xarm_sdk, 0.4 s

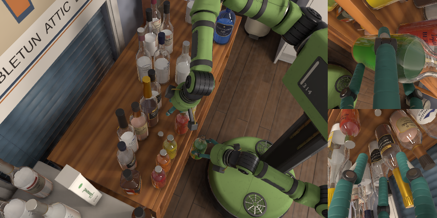R 490 -198 292, 18 -29 -94, 88 47 3, 47. L 406 -86 77, 36 -63 -69, 34 -59 73, 65. Camera 682 211 1071, -17 -46 -87, -94 35 0
right.set_servo_cartesian([490.1, -198.0, 292.4, 178.5, 19.9, 117.7])
right.set_gripper_position(394)
left.set_servo_cartesian([406.2, -86.0, 77.0, 133.2, -0.1, 29.9])
left.set_gripper_position(543)

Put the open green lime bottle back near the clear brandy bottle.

right.set_servo_cartesian([461.5, -163.3, 274.8, 164.8, 19.3, 97.8])
right.set_gripper_position(420)
left.set_servo_cartesian([405.8, -85.6, 78.3, 133.0, -0.1, 29.9])
left.set_gripper_position(465)
